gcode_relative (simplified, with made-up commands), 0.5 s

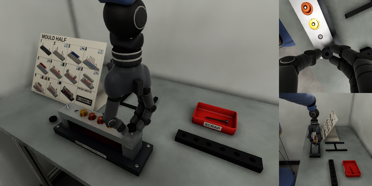R 579 -249 136, 0 0 -100, 89 -46 0, 16, tips 0 -19 176, 15 19 178, -15 20 178. Base. Camera 319 -420 435, 74 40 -54, 47 -88 -1

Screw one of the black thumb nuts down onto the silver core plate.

G91 G1 X-0.6 Y-0.1 Z-10.6 A0.0 B0.0 C0.0 S1.2
M100 (thumb) 0.0 -2.2 1.1
M100 (index) 0.0 2.0 0.3
M100 (middle) 0.0 1.9 1.0
